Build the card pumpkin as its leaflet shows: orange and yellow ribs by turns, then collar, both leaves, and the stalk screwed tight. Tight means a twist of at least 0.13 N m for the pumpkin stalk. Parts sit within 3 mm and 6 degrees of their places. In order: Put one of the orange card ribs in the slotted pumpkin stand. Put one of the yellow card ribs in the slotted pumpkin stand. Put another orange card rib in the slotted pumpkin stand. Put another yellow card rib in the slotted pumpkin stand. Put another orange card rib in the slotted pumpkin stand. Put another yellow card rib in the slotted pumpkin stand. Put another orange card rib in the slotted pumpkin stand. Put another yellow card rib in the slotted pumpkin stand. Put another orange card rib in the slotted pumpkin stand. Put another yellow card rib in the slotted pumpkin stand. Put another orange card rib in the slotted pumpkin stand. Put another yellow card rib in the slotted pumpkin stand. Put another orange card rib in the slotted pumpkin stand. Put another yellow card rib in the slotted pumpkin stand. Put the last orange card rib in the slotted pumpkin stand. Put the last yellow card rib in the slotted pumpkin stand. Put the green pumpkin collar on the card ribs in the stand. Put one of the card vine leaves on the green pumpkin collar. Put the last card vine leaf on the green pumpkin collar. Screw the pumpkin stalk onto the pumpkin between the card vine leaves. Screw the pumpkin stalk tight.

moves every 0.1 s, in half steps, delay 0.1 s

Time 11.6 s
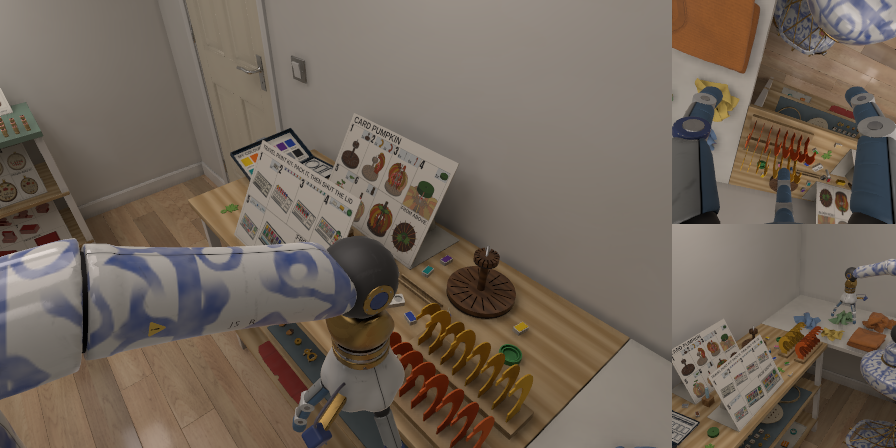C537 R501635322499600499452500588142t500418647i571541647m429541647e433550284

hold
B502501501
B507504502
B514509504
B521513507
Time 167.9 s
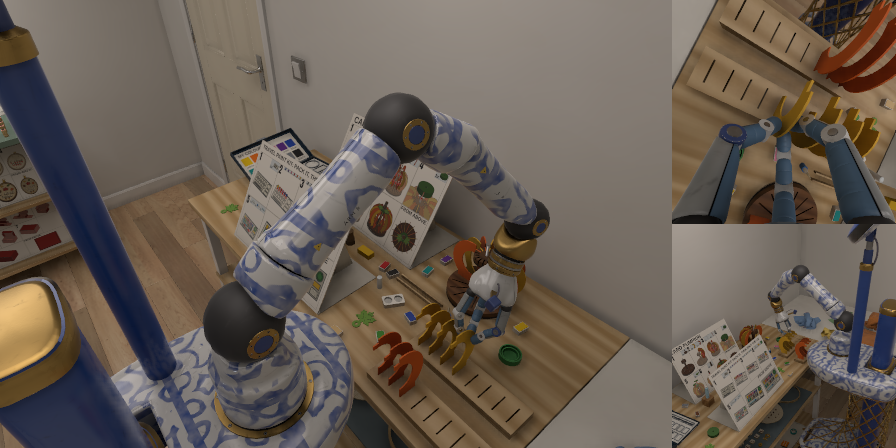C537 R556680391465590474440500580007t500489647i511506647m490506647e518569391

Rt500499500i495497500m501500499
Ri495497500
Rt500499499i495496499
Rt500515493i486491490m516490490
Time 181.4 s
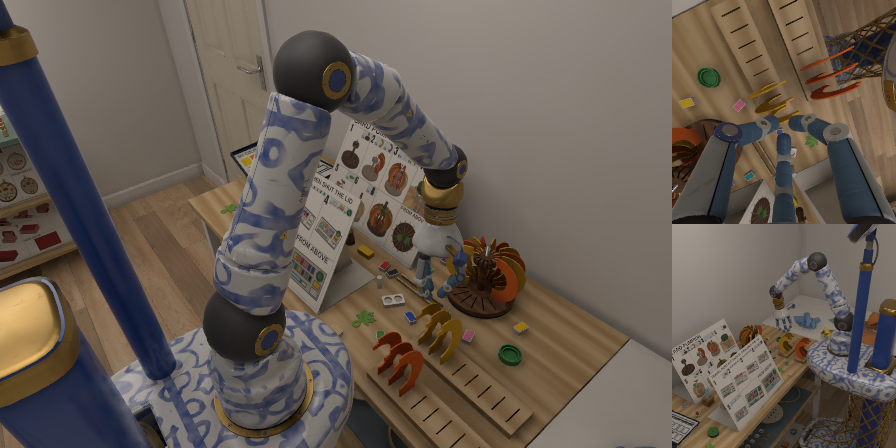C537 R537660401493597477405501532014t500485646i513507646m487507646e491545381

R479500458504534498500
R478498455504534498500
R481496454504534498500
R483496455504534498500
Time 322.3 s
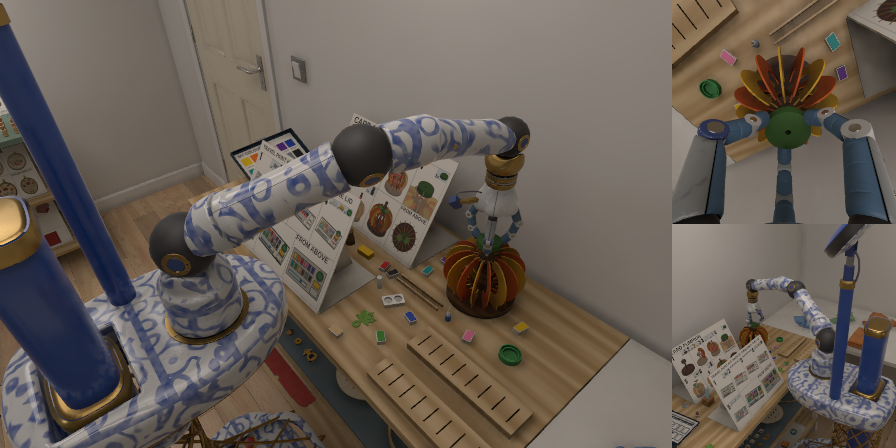C537 R575662440499600501539500592045t500473646i528517646m472517646e505585402

R500502500
R499504502
Ri482492493m519493493
R499504502
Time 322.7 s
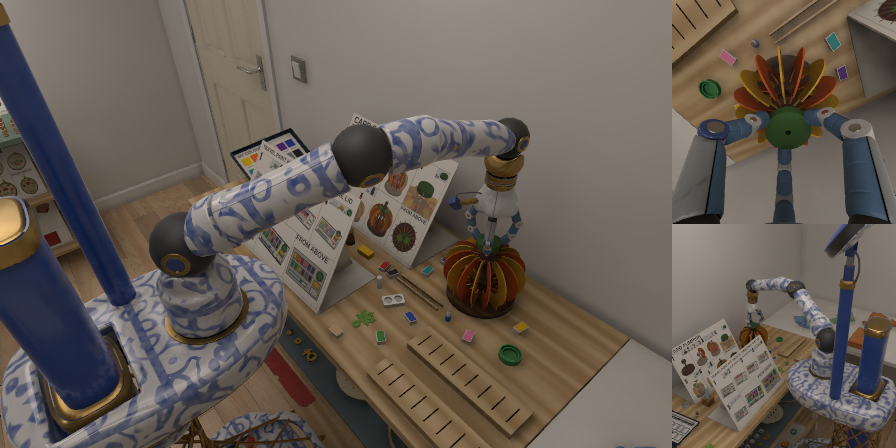C537 R575663440499600500539500592045t500473646i528517646m472517646e505585402

R499506502
hold
R499506502
hold
hold
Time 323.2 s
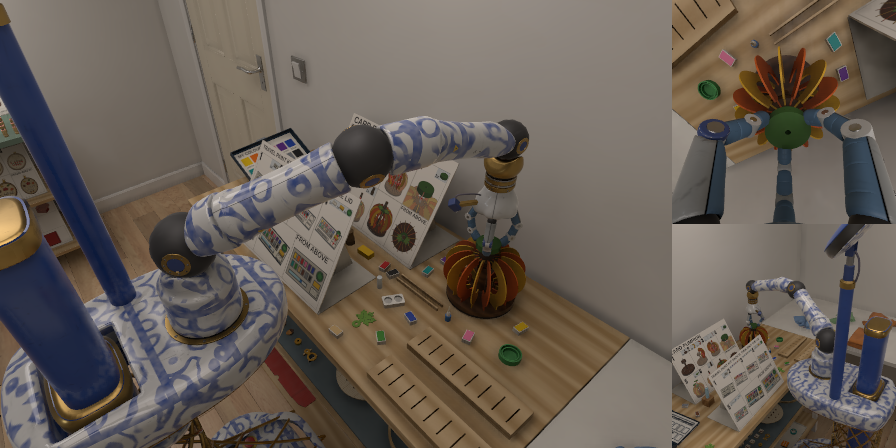C537 R575664440499600500539500592045t500473646i528517646m472517646e505585402

hold
Rt500510497i481493493
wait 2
R500500500
hold
R500502500
R500504500
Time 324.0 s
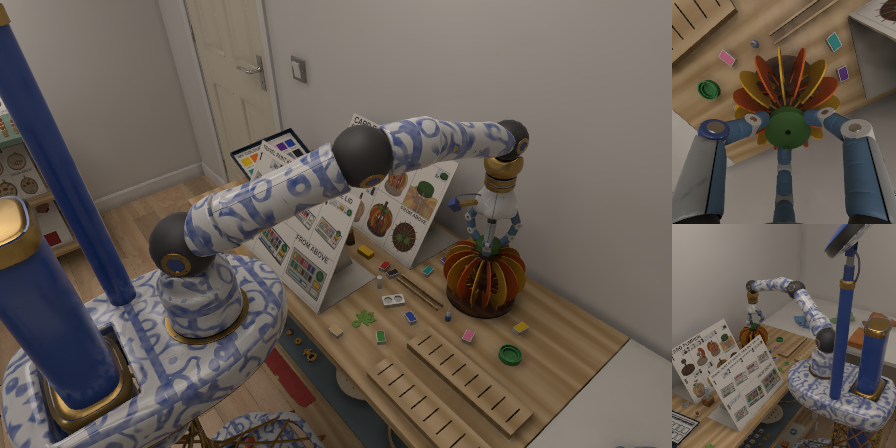C537 R575664440499600500539500592045t500473646i528517646m472517646e505585402

R500506500
R500508500
R500508500
R500508500
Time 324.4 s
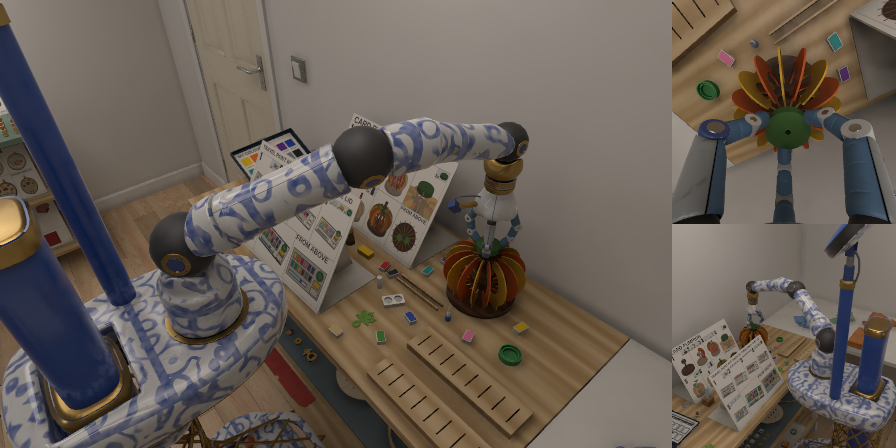C537 R575665440499600500539500592045t500473646i528517646m472517646e505586402

R500508500
R500508500
R500508500
hold
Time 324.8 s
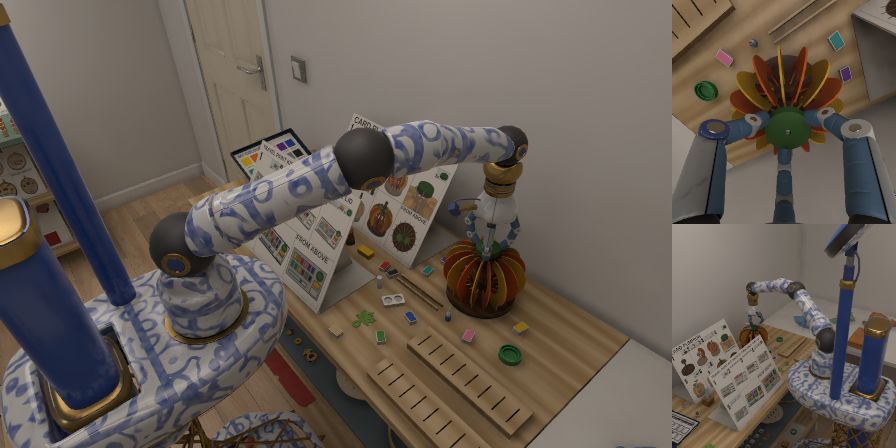C537 R575667440499600501539500592045t500473646i528517646m472517646e506587402

R500502500
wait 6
Rt500505498i490497497m510496497
Rt500499500i499500500m501500500
Ri501500500m499500500
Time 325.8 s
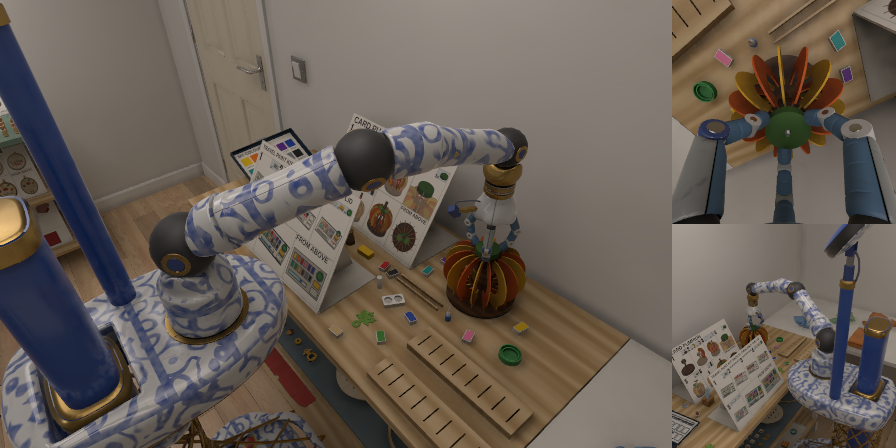C537 R575668440499600501539500592046t500473646i528517646m472517646e506587402

Rt500498500i501501500m499501500
Rt500498500i501501500m499501500
Rt500497500i502501500m498502500
Rt500491500i506503500m494504500
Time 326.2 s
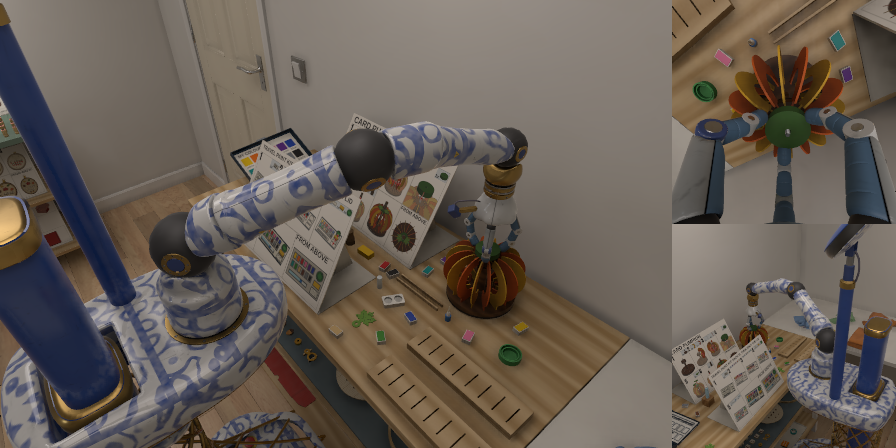C537 R575668440499600501539500592051t500470647i530518646m470518647e506587402

Ri505502500m495502500
Rt500493500i503501500m498501500
Rt500495500i500499500
Rt500496500i499499500
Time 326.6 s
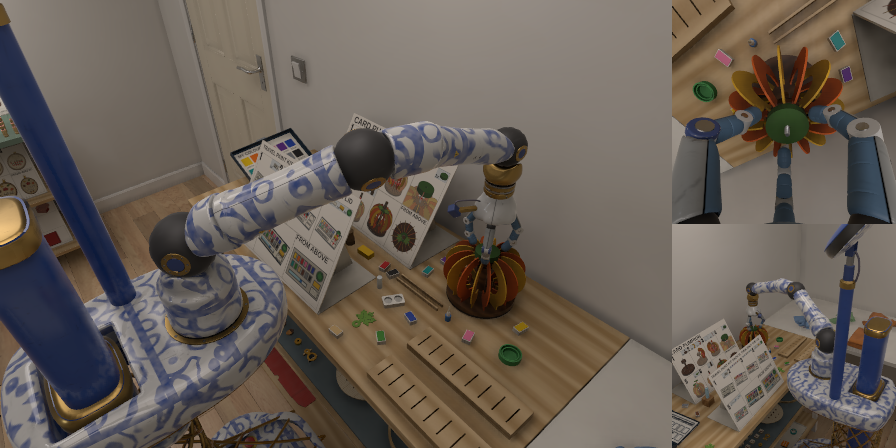C537 R575667440499600500539500592062t500462646i535520646m466520647e506587402

hold
hold
hold
Rt500498501
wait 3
R500498500t500499501
R502494501
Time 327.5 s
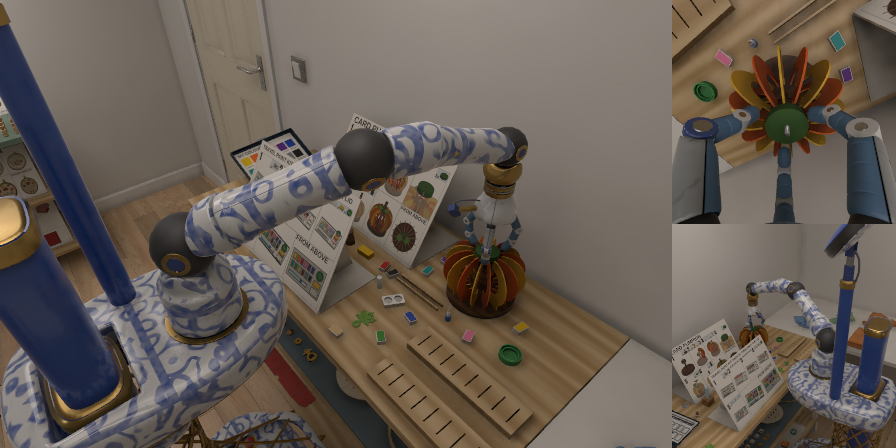C537 R575667440499600500539500592063t500460647i534519646m466520647e506587402

R504490505
R505488506t500501499
R504492505t500502499
hold
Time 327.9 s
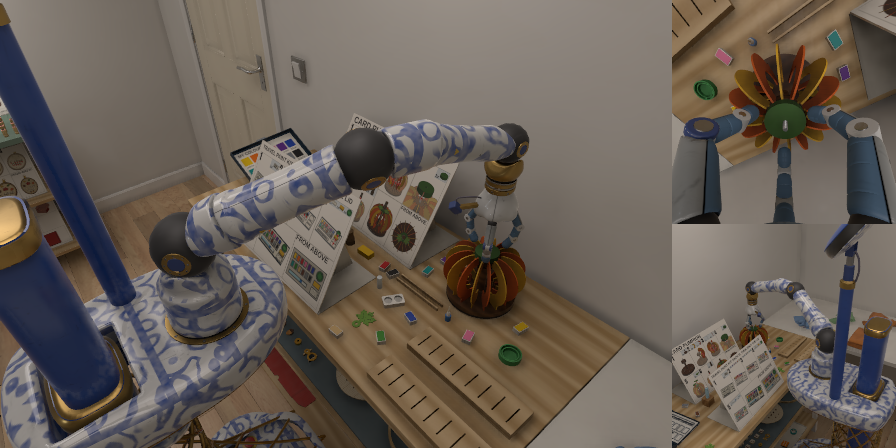C537 R576666441499600500539500592063t500459647i534519646m466520647e506587403

hold
Rt500503500i498499500m502498500
Rt500508500i493496500m507495500
Rt500512500i490494500m510493500
Rt500512500i490494500m511494500
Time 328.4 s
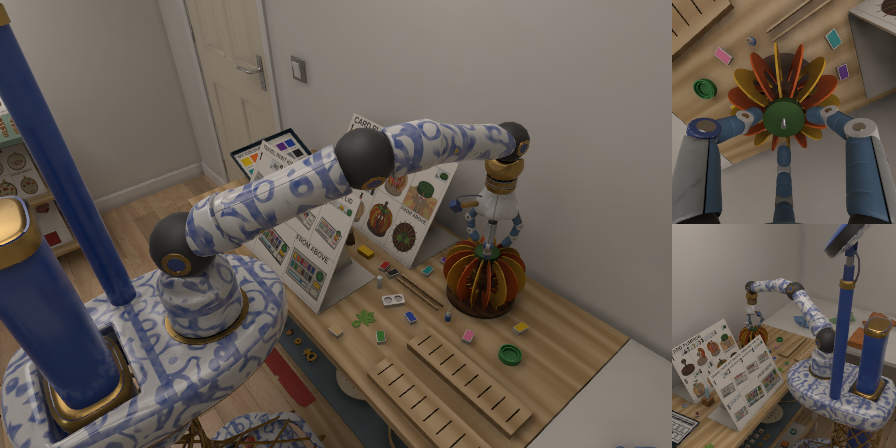C537 R576665441499600501539500592053t500466647i530517647m470517647e506587403

Rt500512500i490494500m511494500
Rt500502499i497499499m503498499
Rt500506498i492496497m508496497
Rt500503500i497498500m503498500
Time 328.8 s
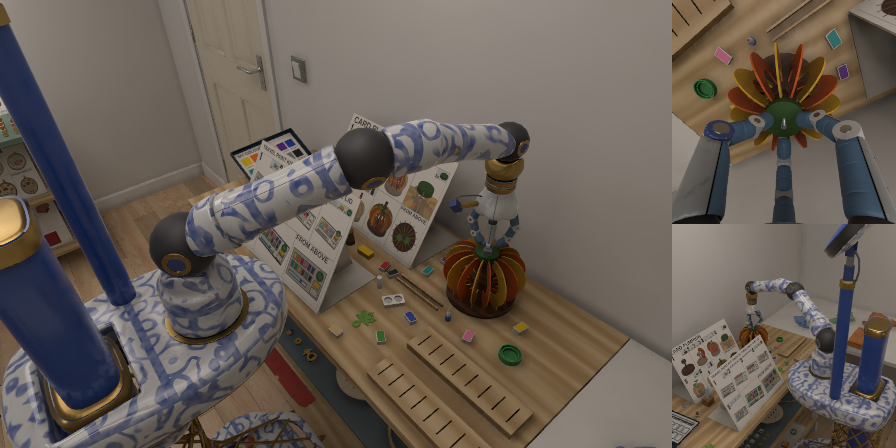C537 R576665441499600501539500592031t500477646i521512646m480512646e506587403

Rt500502500i498499500m503498500
R500500500t500504499i495497498m506496498
Rt500500501i499499501m500500501
Rt500502499i497498499m503498498
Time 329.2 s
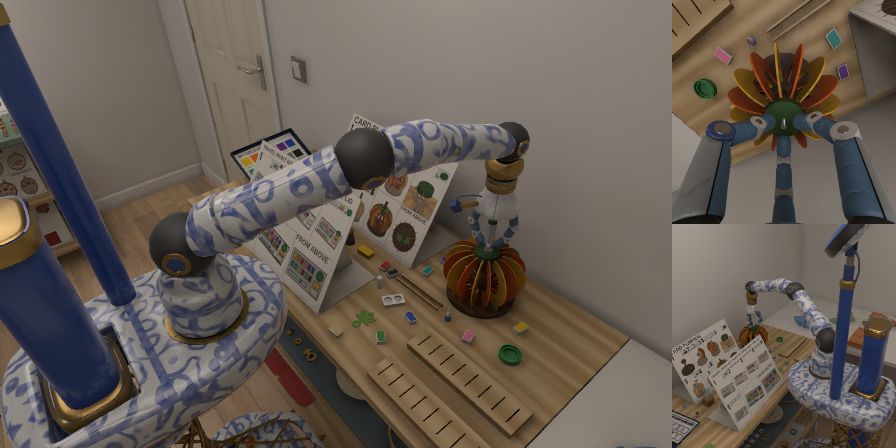C537 R576665441499600501539500592021t500481645i516510645m485508645e506587403

Rt500499501i502501502m497502502
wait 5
R501500498
hold
hold
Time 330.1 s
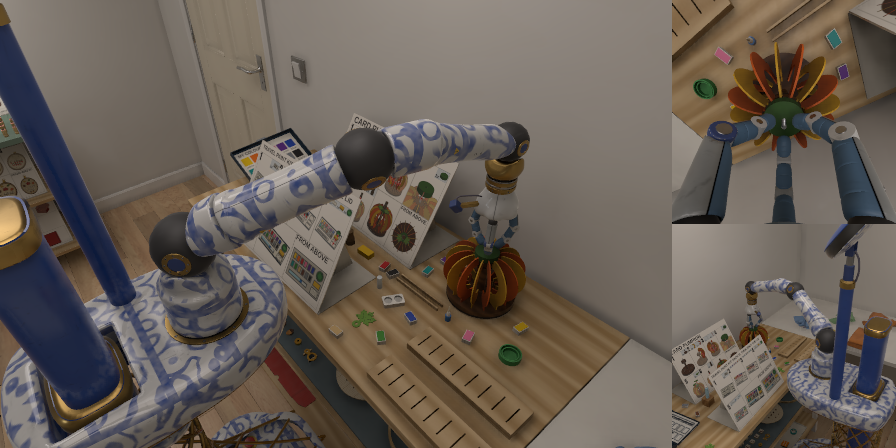C537 R576665441499600501539500592024t500480646i517510646m483510647e506587403

hold
R499504502
R499506502
R500506500
R500506500
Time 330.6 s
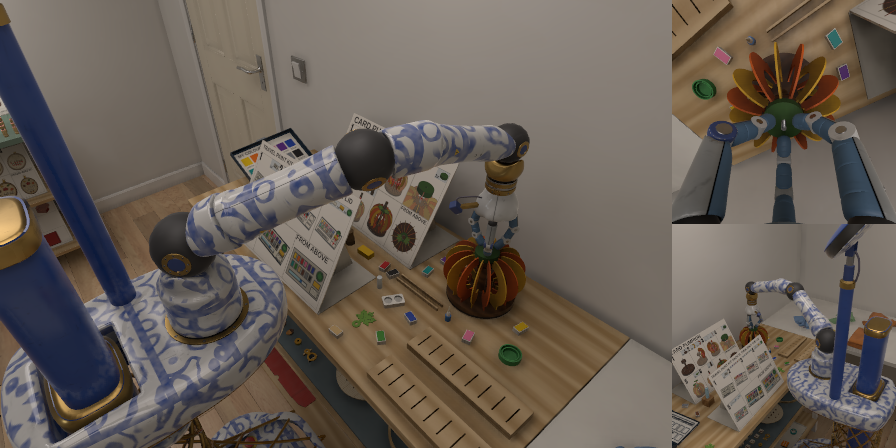C537 R576666441499600500539500592024t500480646i517510646m483510647e506588403

R500504500
R500504500
hold
R500506500
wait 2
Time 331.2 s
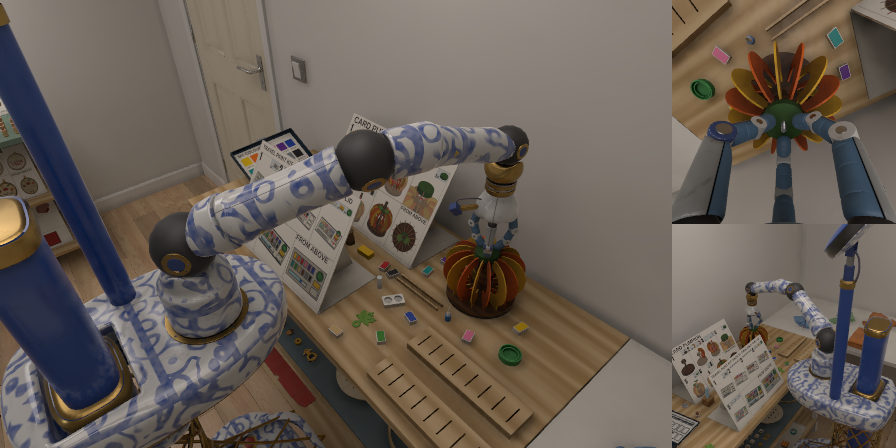C537 R576667441499600501539500592023t500481647i517510647m483510647e506588403

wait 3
Rt500500501i500500501
hold
hold
Rm499501500
R500508500
Rt500499500m500501500
R501510498m501500500
hold
R501512498
R500514497
hold
Rm500499500
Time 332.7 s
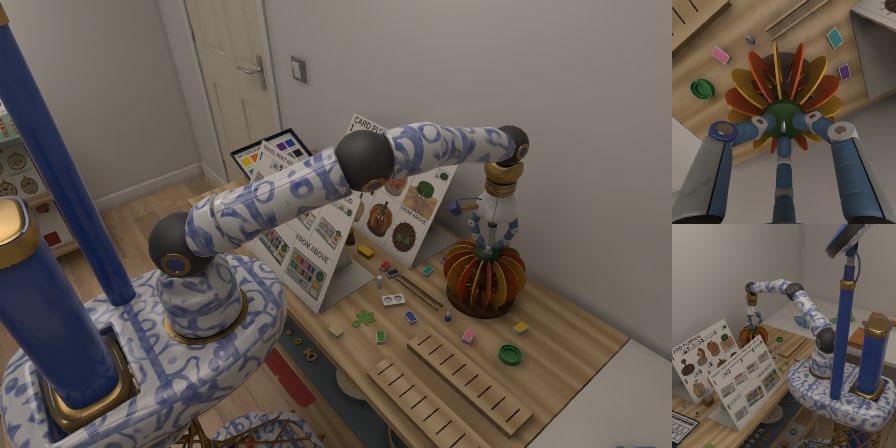C537 R576667441499600501538500592023t500481646i517510647m483510647e506588403

hold
hold
Rt500498501
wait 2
R500510497
R500506497
R501492498
R501476498
R496454499500502500500t500500499
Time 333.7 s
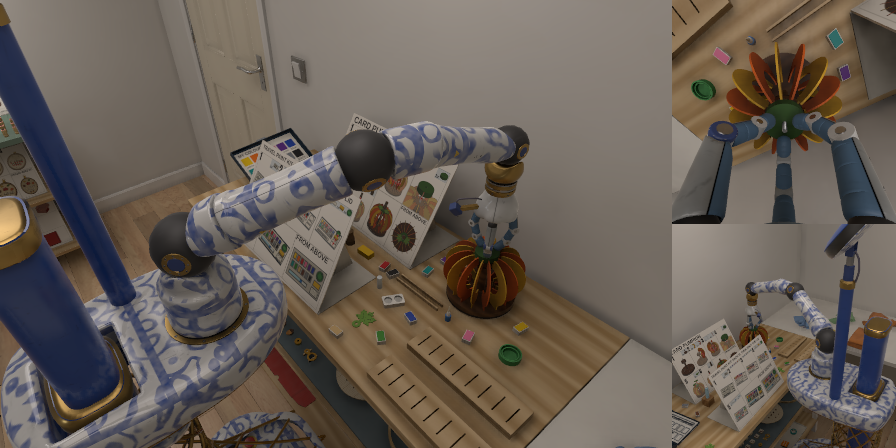C537 R576667441499600501539500592024t500479647i517510647m483510646e506588403

R490444497500506500500t500501499i500500499
R482456497500510500500
R478472496500514500500
R478480496500514500500
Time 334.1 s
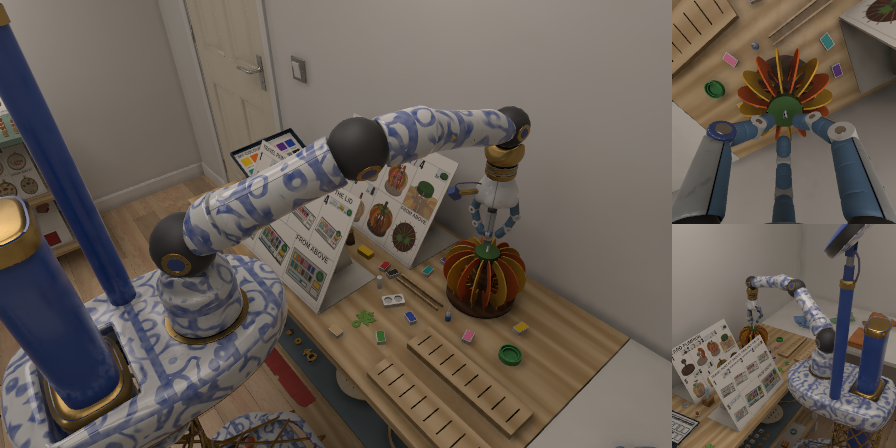C537 R574657440499600501543500591024t500480646i517510647m483509646e503581402

R481484499499512502500
hold
R497498500
R500500500502500501500
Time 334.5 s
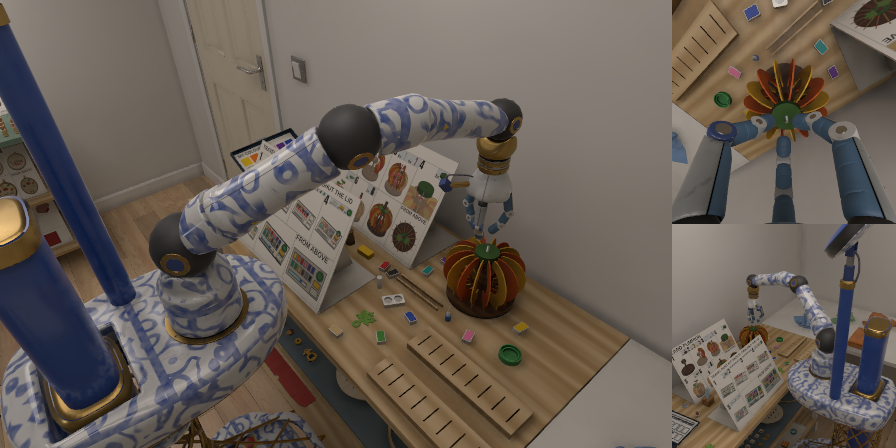C537 R570653440499600500550500587024t500480646i517510646m483509646e501577401

hold
hold
Rt500497501i502502501m497502501
Rt500485504i515509505m485509505
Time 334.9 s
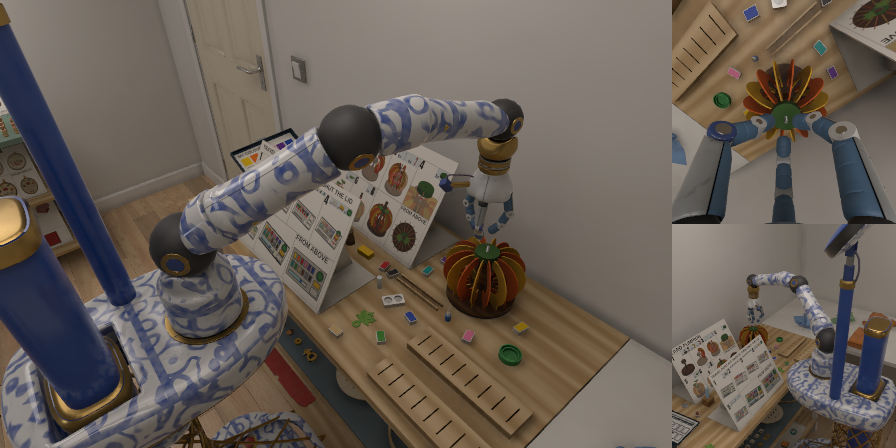C537 R570653440498600501550500587024t500480646i517510646m483509646e501577401

Rt500465506i532519505m466520505
Rt500456504i541523503m462523503
Rt500458498i536520497m465521497
Rt500472495i527515494m473516494
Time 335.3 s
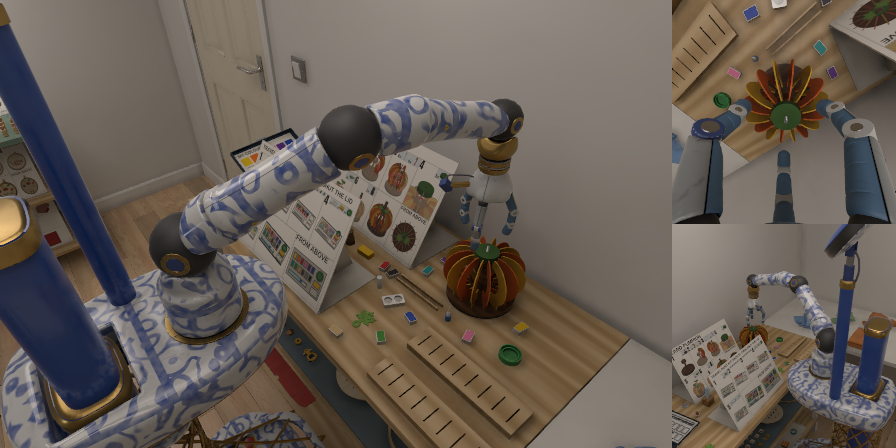C537 R570653440498600501550500587100t500441653i550529652m450529652e501577401

Rt500483495i515509495
Rm491505497
Rt500495498
Rt500497499
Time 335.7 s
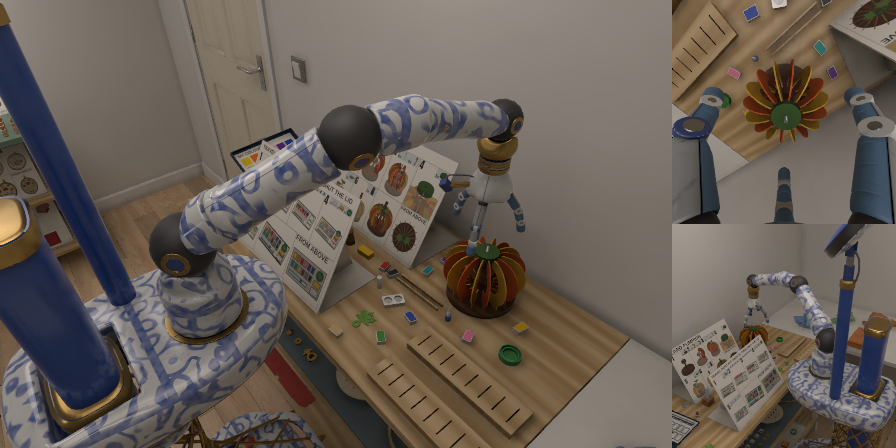C537 R570653440498600501550500587142t500419647i570541647m430541647e501577401

R494500498t500510500i496497500m504497500
R484504495500504500500t500513500i491494500m509494500
R468508489500506500500t500512500i490494500m510494500
R452510485500508500500t500508499i491495499m509495499e475462470
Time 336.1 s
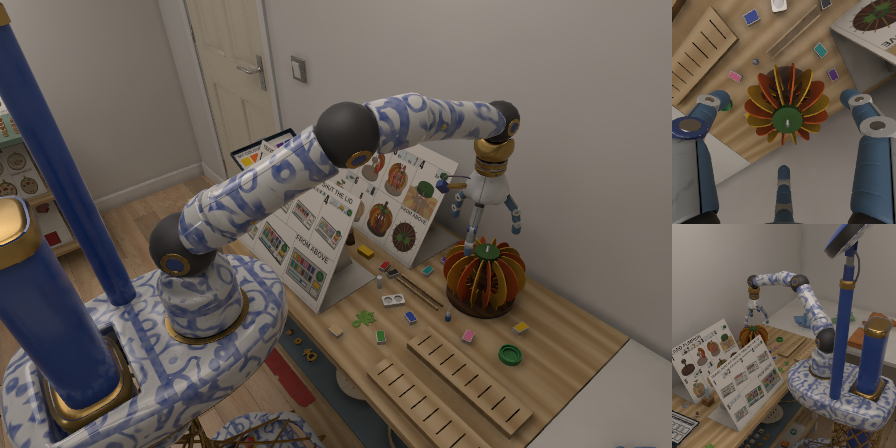C537 R568654439499600501552500586130t500428647i564537647m436537647e500575400

R436514483500512500500t500506499i491495499m509495499e467452467
R421518483500514500500t500505500i491495500m509495500e458446472
R412520478500516500500t500505500i490494500m510494500
R408520478500516503500t500506500i489494500m511494500
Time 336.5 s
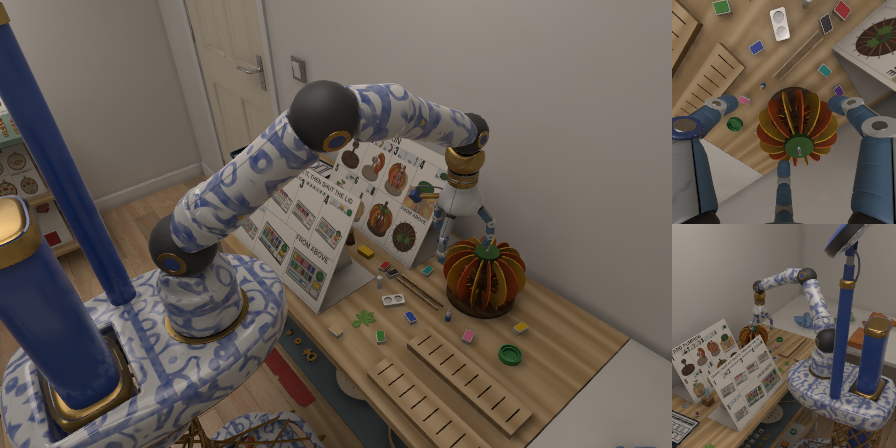C537 R553658435500600501559499581109t500436647i553531647m446531647e493565393

R406520476500516503500t500507500i490494500m510494500
R408522478500516503500t500508500i490494500m510494500
R409520479499516502500t500508500i489494495m510494496
R413518477499516502500t500508500i489494492m510494492
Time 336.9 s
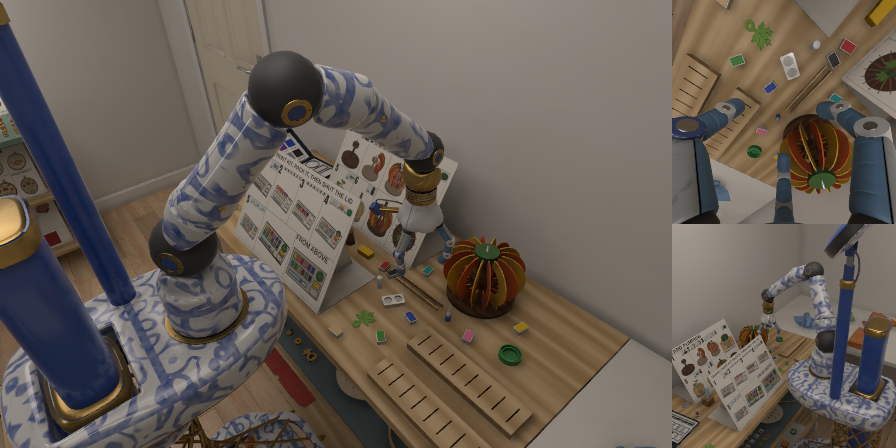C537 R532663430500600501569499572085t500444647i541524647m458524647e481553391

R415522478500514503500t500508500i489494488m511494489
R419530479500514503500t500510498i490494490m511494489
R427546482500512503500t500512493i491495493m510494493e487492501
R433564484499508502500t500512490i492495497m509495496e508506506
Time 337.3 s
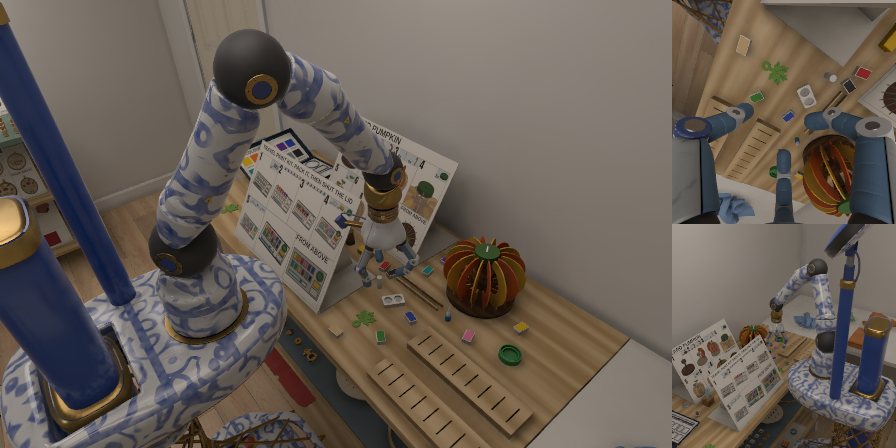C537 R513669425500600501577499564056t500455646i527516634m472516635e471547391

R445572487500506500500t500512488i497498499m503499499
R459574495t500511492i497498500m503498500
R471566499499502502500t500509496i498499500m502499500
R480554498t500506499
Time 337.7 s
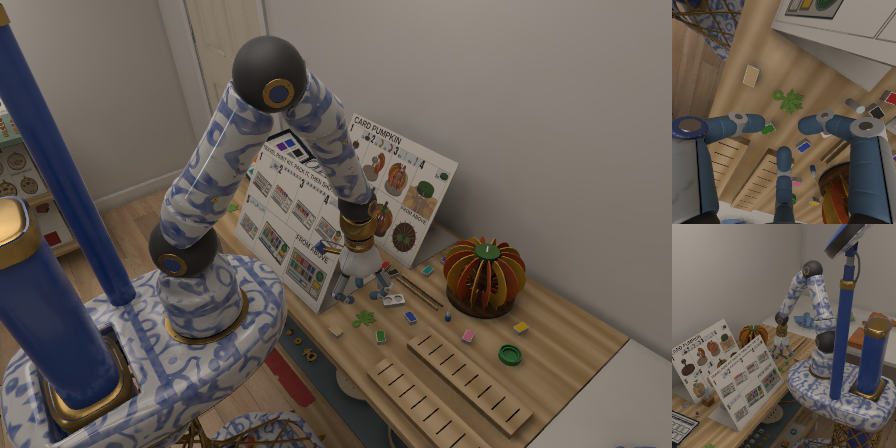C537 R502685423499600501579500561037t500471633i522512633m478513633e476550395

R487540498500500500500t500500502
R494526498t500498500i492496496m508496496
R497514498t500503499i499500500m501500500
Ri501501501m499500501
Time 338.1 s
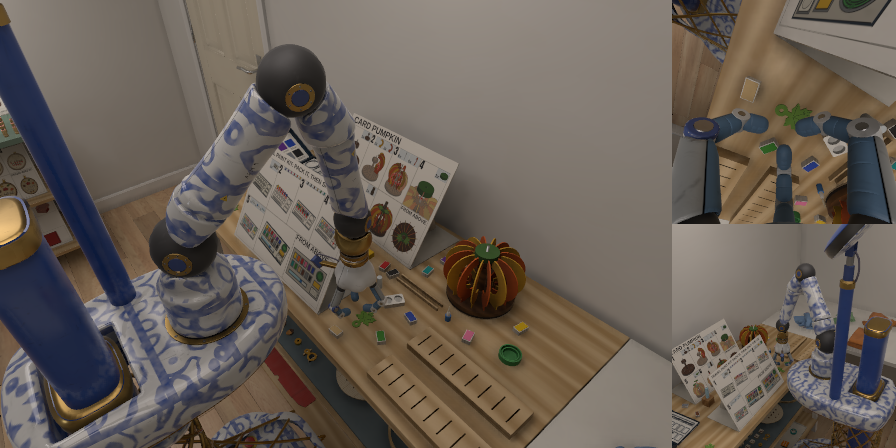C537 R500693422499600501579500561030t500472634i518510631m482510631e482554401

Rm496502502
Rt500501500
hold
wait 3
R500512497t500501500i499499499m501499499
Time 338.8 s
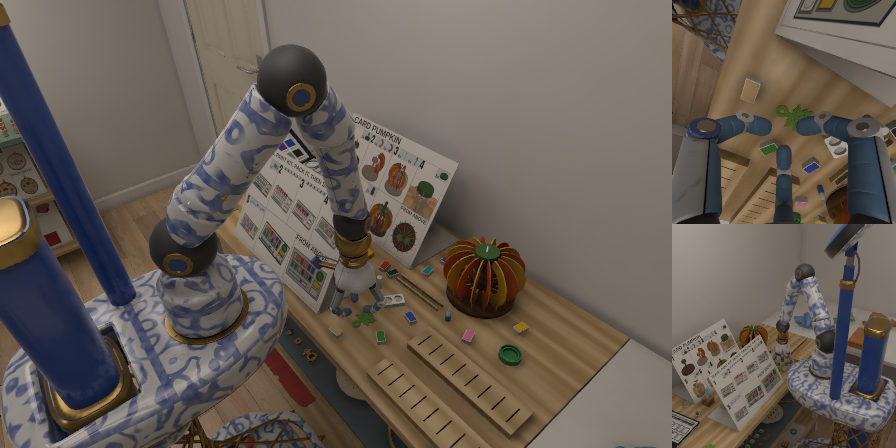C537 R500693422499600501579500561031t500477632i520512633m479512633e482555402

R498526496t500505498i494496497m506497497
R495536496t500501499i498499499m502499499
R495538496t500504498i494497497m506497497
R497530498t500500501i501501501m499500501
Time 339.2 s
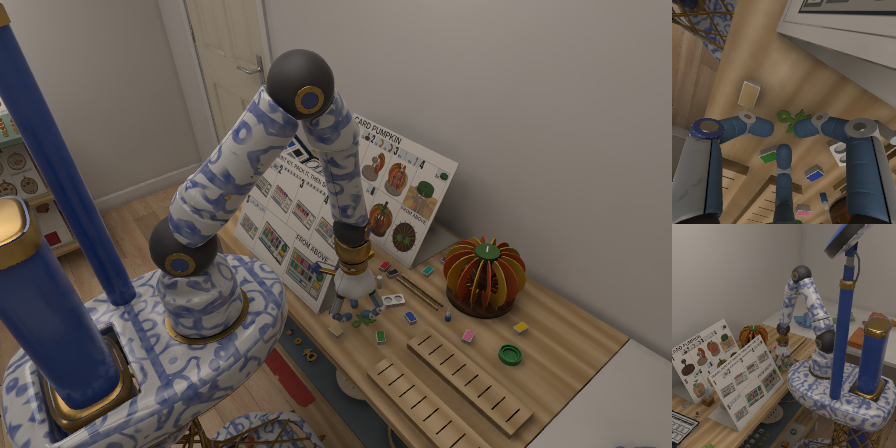C537 R499699422499600501579500561024t500479631i517510631m483510631e485558406

R498518499t500501500i498498499m502499499
R498508499t500499501i503501502m498501502
Rt500499501
hold
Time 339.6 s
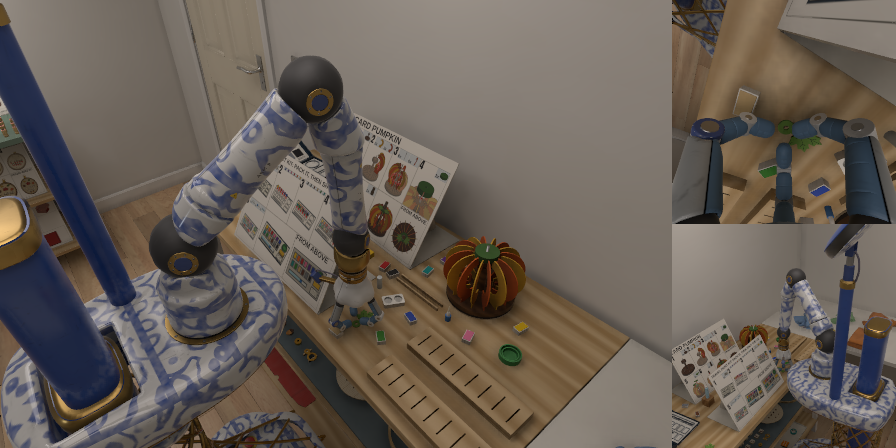C537 R499703421499600501579500561022t500480632i516509631m484509631e487561411

Ri501501501
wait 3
R502502501
R502504504
R500504503
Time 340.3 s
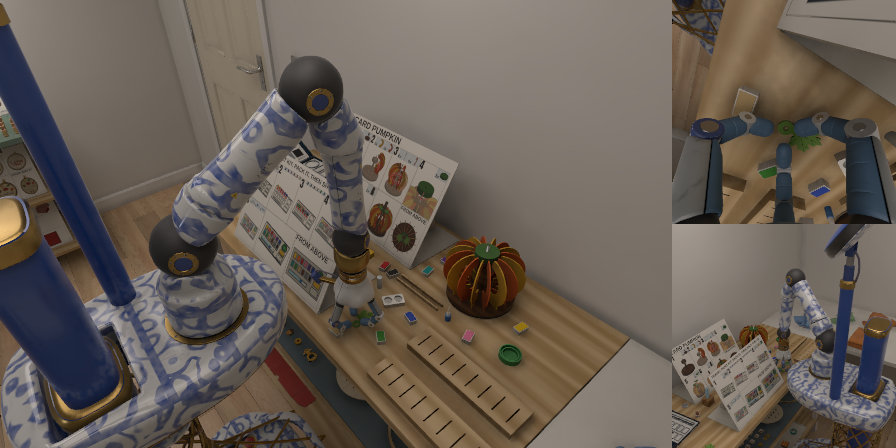C537 R499704422499600501579500561025t500479633i518510633m482510632e488562412

R500504503
R502504501
R502504501
R500506500
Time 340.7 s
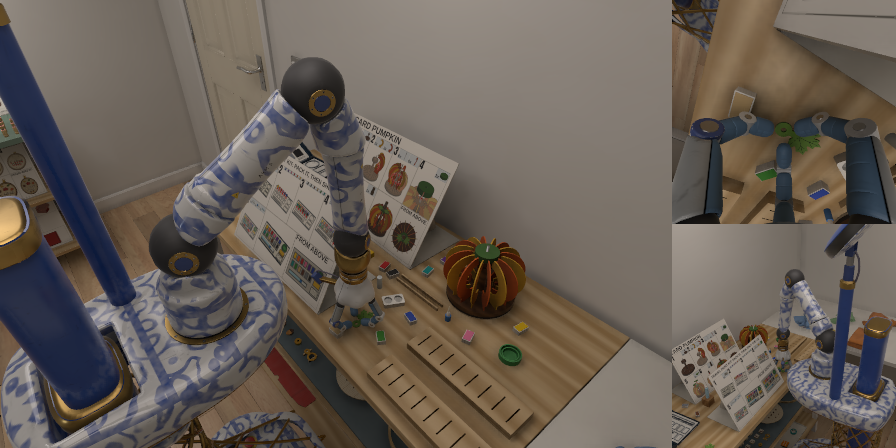C537 R499704422499600501579500561025t500479632i518510633m482510632e488562412

R500506500
hold
hold
hold
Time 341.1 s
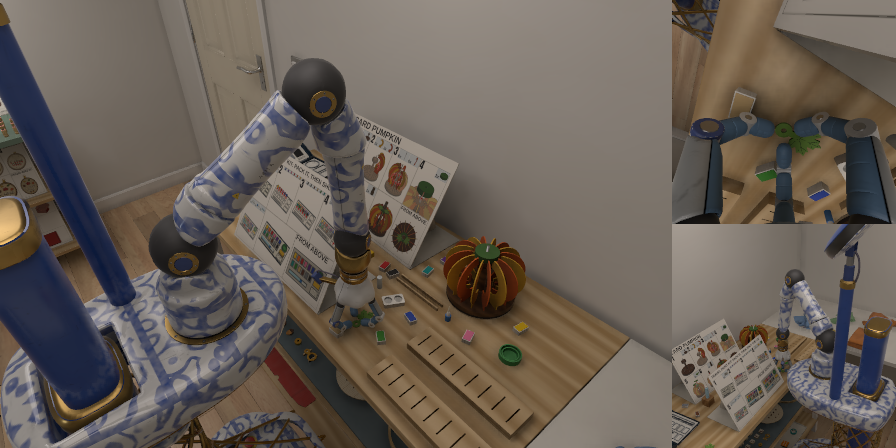C537 R499705422498600500579501561025t500480632i518510633m482510632e488563412

Rt500499502
Rt500498502
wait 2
R500502500
R500498500
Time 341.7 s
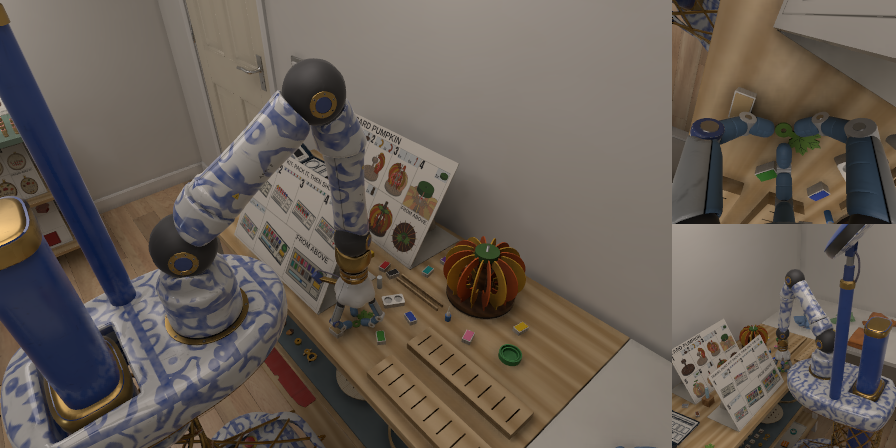C537 R499705422498600500579501561025t500480632i518510633m482510632e489563412

R501492498
R501484498
R501482498
R500484500t500501499
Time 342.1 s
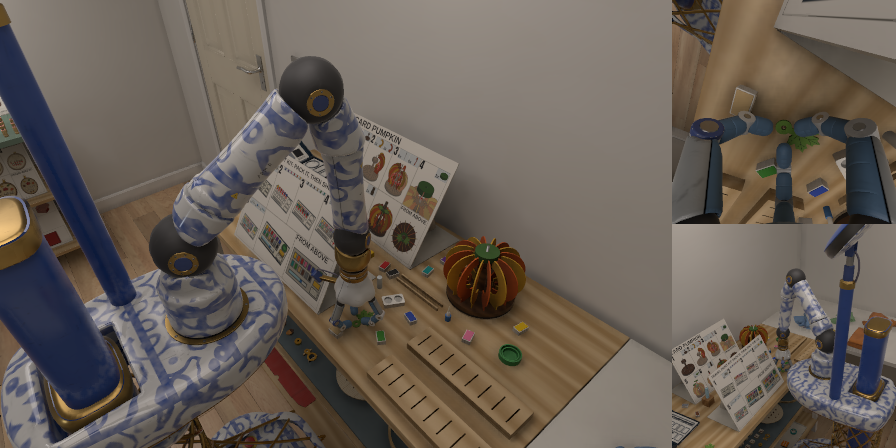C537 R499703422499600501579500561026t500478634i518510633m482510632e487561411

R500490500
hold
hold
Rt500506503
hold
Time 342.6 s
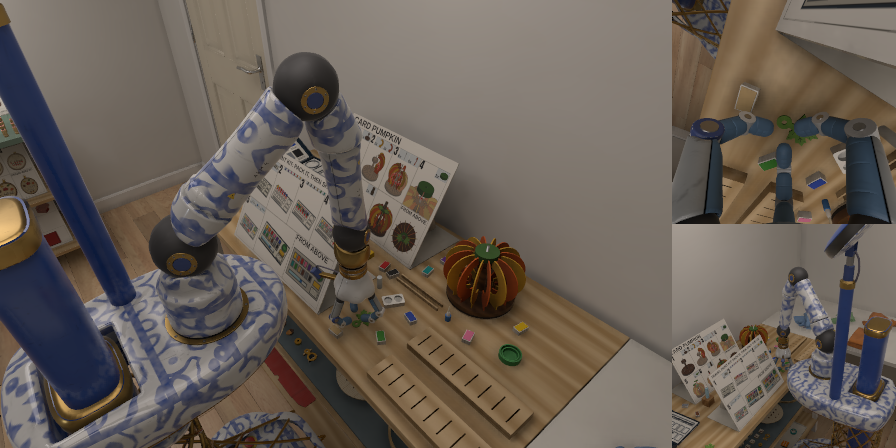C537 R499701422499600501579500561026t500479633i518510633m482510632e486559409

Rt500505503
Rt500502502
Rt500500502
hold
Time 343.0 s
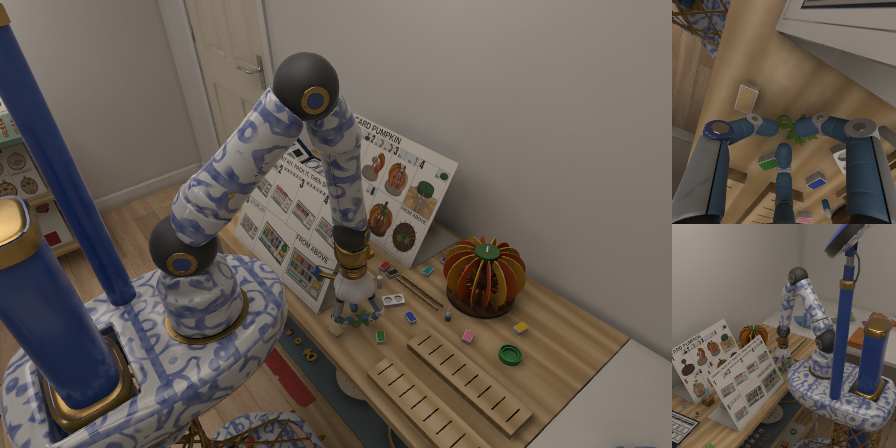C537 R499701422499600501579500561022t500484638i518510633m482510632e486559409

hold
Rt500500501
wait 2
R500502503498500503500
R500506503495500506500
R500508503495500506500
R500510503495500506500
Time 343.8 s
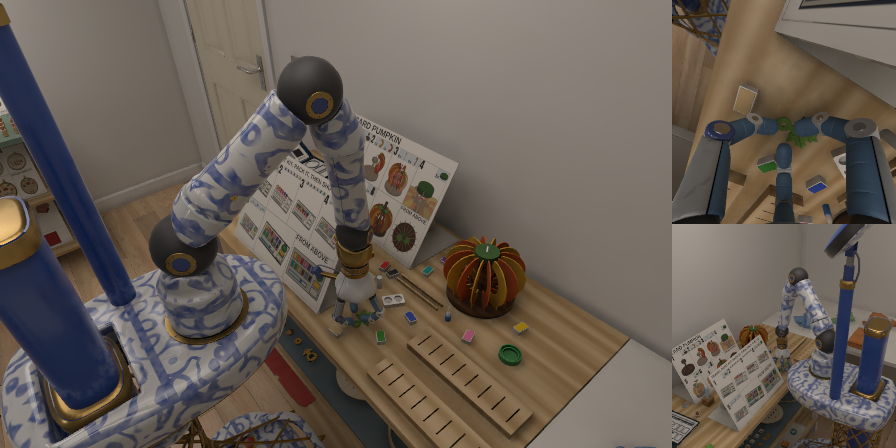C537 R499702422496600499579504561022t500484638i518510633m482510632e487561408

R499510502
R500508500
R500506500
R500506500
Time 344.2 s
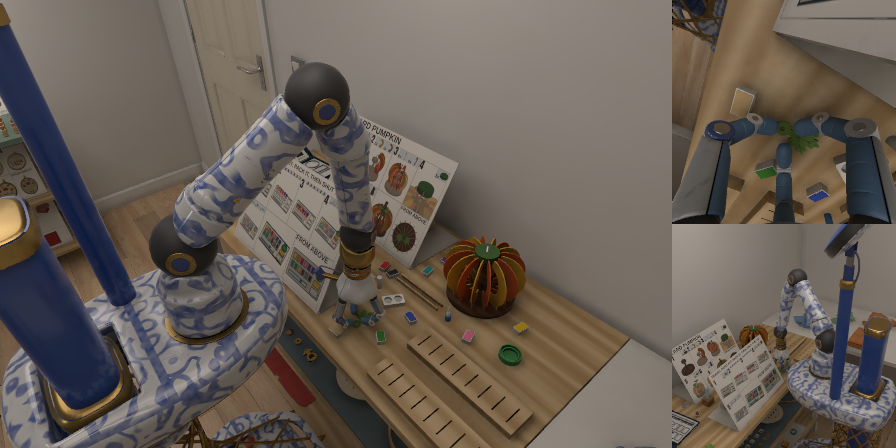C537 R499704423494600497579507561022t500484638i518510633m482510632e490563408

R498504499
R500502497
hold
R500500500
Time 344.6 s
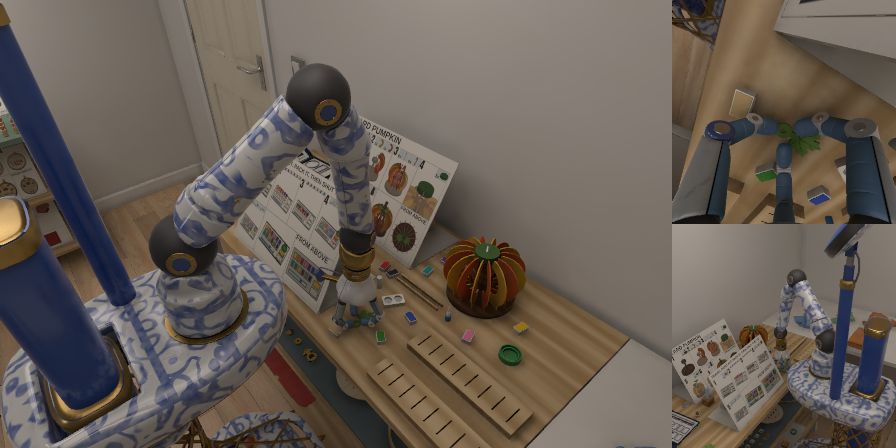C537 R499704422494600497579507561022t500484638i518510633m482510632e490564409

hold
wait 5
R500502503
R502502504501500498500
R504500505
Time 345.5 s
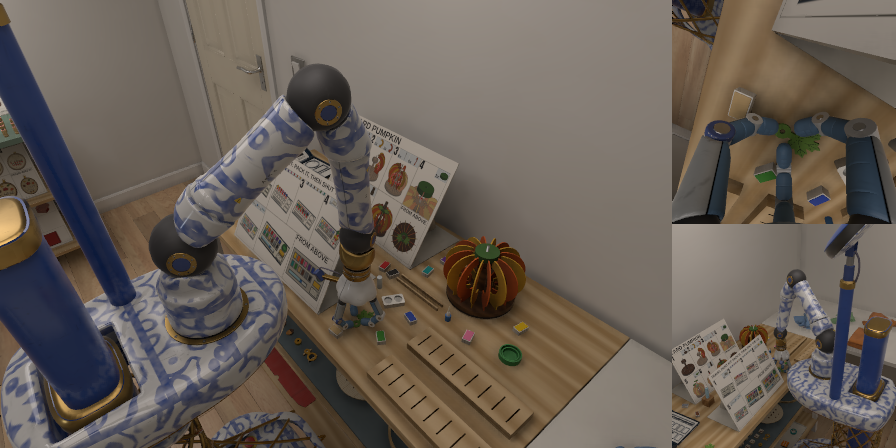C537 R499705423494600497579506561022t500484638i518510633m482510632e490564409

R505498504501500498500
R505498504502500497500
R505498504502500497500
R505498504502500497500
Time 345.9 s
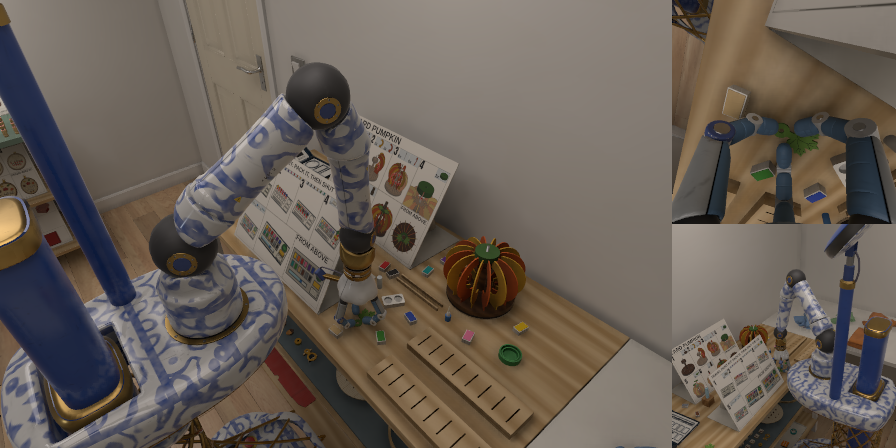C537 R500704424496600499579504561022t500484638i518510633m482510632e490564410

R505500504502500497500
R505500504502500497500
hold
R502500504501500498500
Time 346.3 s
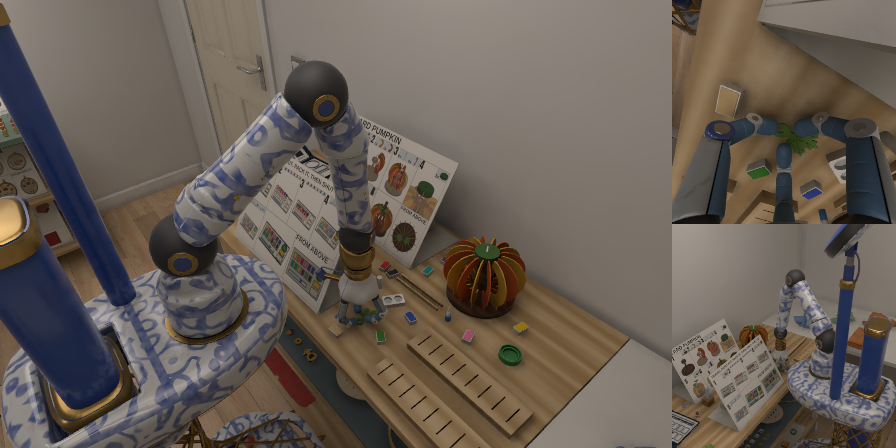C537 R501704424498600501579501561022t500484638i518510633m482510632e489563411

R502500501501500498500
R502500501
hold
hold
hold
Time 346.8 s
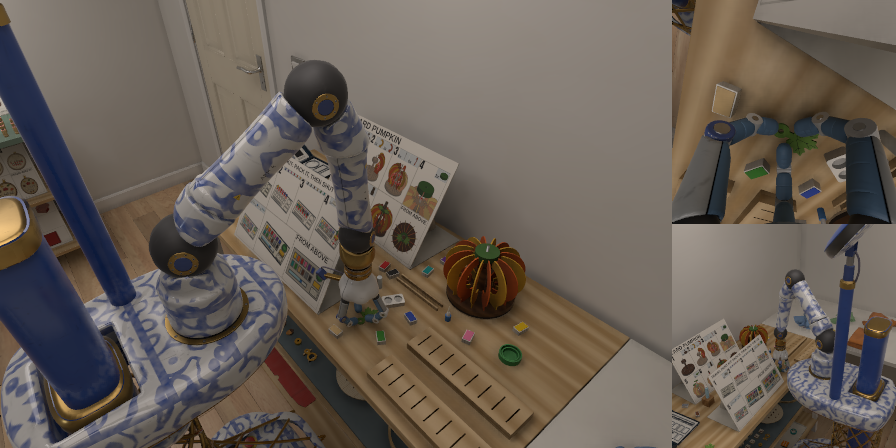C537 R502705425499600501579500561022t500484638i518510633m482510632e489563412

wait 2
R500498497t500496494i499499500
R497498493t500495494i501500500
Ri501500500
R500500497i500501500
hold
